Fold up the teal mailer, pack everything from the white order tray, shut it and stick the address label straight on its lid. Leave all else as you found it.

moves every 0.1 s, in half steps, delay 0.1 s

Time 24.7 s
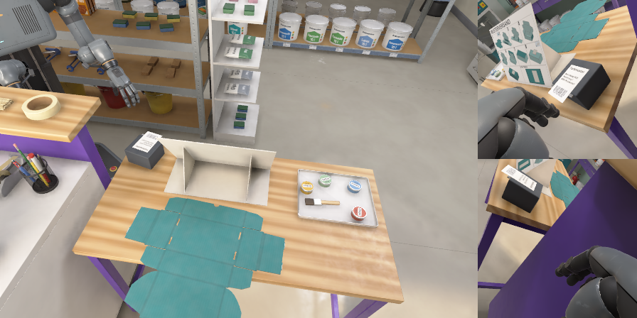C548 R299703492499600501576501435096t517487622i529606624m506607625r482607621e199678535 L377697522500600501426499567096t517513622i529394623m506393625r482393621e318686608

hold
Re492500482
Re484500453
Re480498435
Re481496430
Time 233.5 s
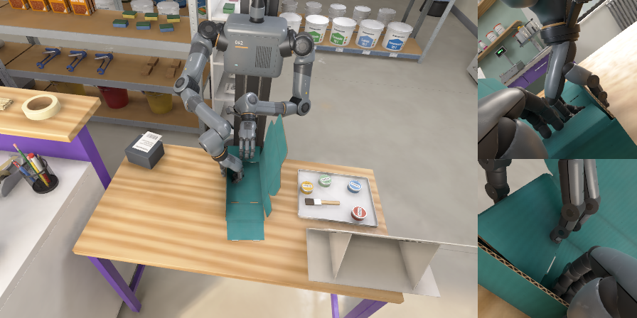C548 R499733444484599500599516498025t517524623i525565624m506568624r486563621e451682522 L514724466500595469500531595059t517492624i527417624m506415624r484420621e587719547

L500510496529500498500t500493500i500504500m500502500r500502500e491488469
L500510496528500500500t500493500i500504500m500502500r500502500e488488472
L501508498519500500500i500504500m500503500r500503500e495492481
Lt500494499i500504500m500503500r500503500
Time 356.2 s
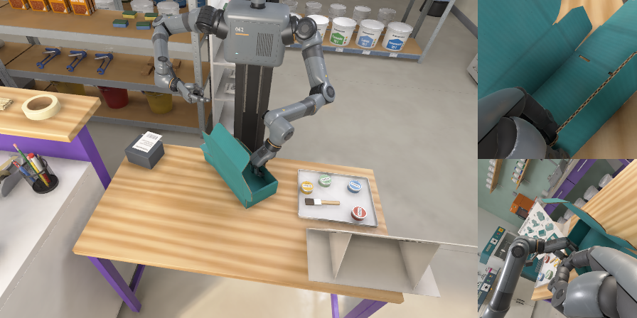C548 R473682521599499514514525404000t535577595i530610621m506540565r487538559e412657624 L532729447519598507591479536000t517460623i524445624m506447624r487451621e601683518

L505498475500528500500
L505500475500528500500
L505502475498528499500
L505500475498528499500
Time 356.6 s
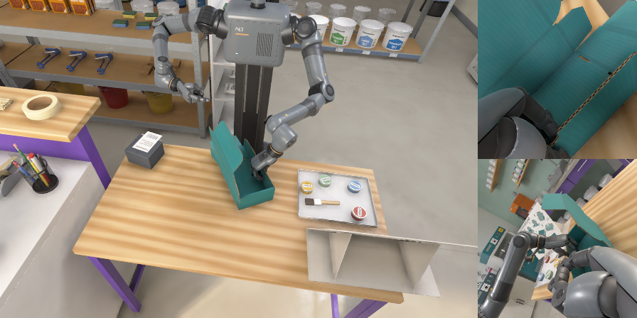C548 R472682521599499514514525404000t535577595i530610621m506540565r487538559e412658624 L534729442520598503597480516000t517460623i524445624m506448623r487451621e598679513

L506498478500524500500
L504498486501514498500
hold
L500500500498502499500
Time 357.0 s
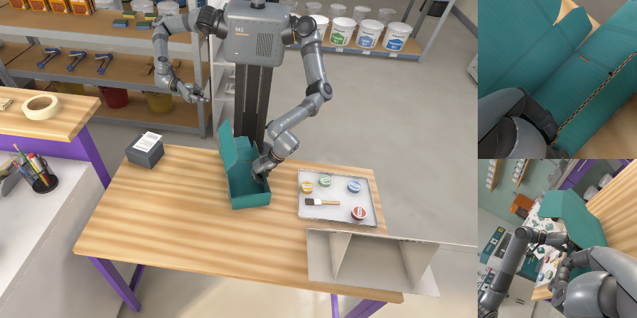C548 R472682521599499514514525404000t535577595i530610621m506540565r487538559e412658624 L535729437520598500598480500000t517460623i524445624m506448624r487451621e594674509

hold
hold
hold
Rt504501501i501506497m500499506r500499501
Rt513503502i502519489m500505534r501498519
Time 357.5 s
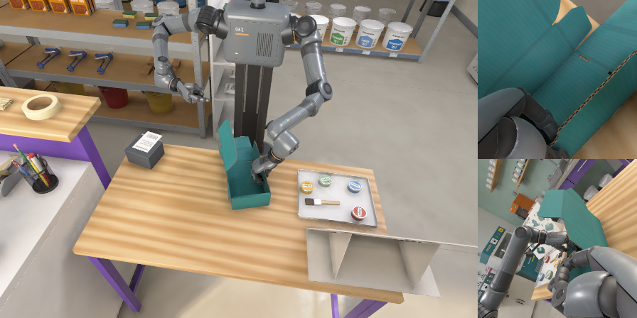C548 R472682521599499514514525404000t536577595i530610621m506540565r487538559e412658624 L535729437520598499598480499000t517460623i524445624m506448623r487451621e594674509

Rt526506498i503527481m500546560r499523553 Li498519491m500506497
Rt529508492i503527477m500603538r494577555
Ri502518482m500606503r491606518
Rt510505492m500569477r492585486
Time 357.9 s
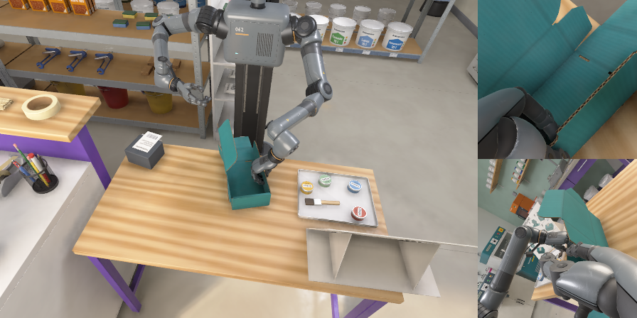C548 R472682521599499514514525404024t565583592i533640600m506609627r484581622e412658624 L535729437520598499598480499000t517460623i524445624m506447624r487451621e594674509

Rm500524481r496540477
Rt502501498m500510488r498514486
Rr499507492
hold
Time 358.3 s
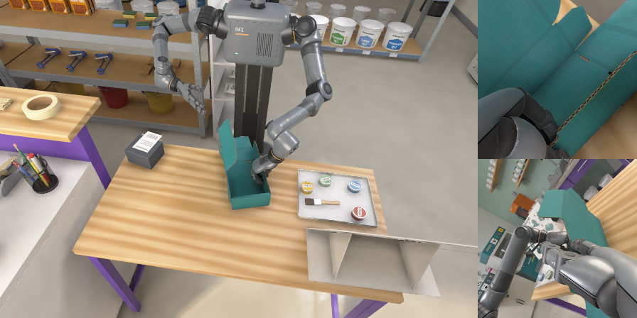C548 R472682521599499514514525404046t571587586i534645593m506654600r478645596e412658624 L535729437520598499598480499000t517460623i524445624m506447624r487451621e594674509

R502508497 Lt502479491i499512495m500504498r500502499
R510530487 Lt500495499i500503499m500501500r500501500
R517552480500498500500 Lt500501500i500499500m500499500r500499500
R517560475 Lt500501500i500499500m500498500r500498500
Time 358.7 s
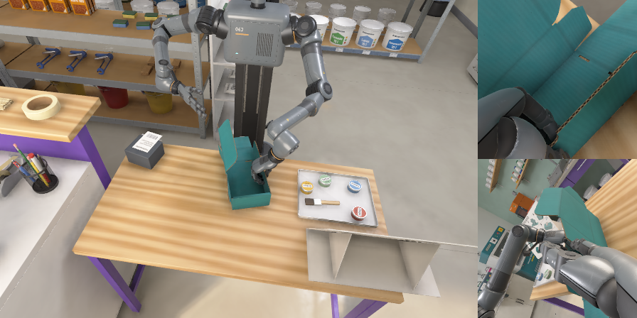C548 R474686519599499515515525404047t571587586i534645593m506656597r478648593e412659622 L535729437520598499598480499000t517462624i524445625m506447624r487451621e594674509

R517560475499498502500 L500502500502498501500t500501500i500498500m500498500r500497500
R517560475499498502500 L498506499500492507500t500502500i500498500m500497500r500497500
R519558476e504534463 L498512496498488511500t500506499i501493500m500493500r499493500
R517558475502498501500 L498514496499488513500t500513499i501488500m500487500r499488500
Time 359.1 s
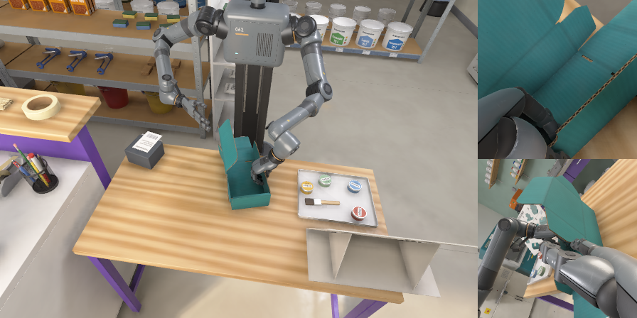C548 R478700514599498517517524404047t571587586i534645593m506656597r478648593e412669614 L534730437517599500598483503005t517464624i524442625m506444624r487448621e594675510

R515556474 L496514495499486513500t500516500i502484500m500484501r498483500
R516542470 L496514495499486513500t500518500i502482500m500483501r498482500
R515528467499500502500 L498510496499488513500t500518500i502482500m500481500r498481501
R516522465 L500510500t500515500i501486500m500484500r499486501
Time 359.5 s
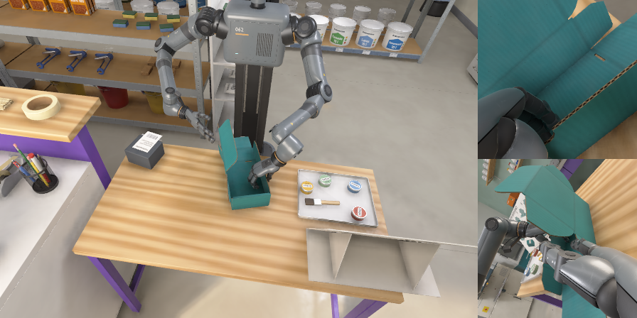C548 R481710507598498518518525405047t571587586i534645593m506656597r478648593e414677606 L533733436507600500599493513041t517482623i526423625m506425625r485428621e596678512

R516522465 L500510500r499487500
R513524466 L500512500r499492499
R513522470 L500510500
R508512482 L502510501m500497500
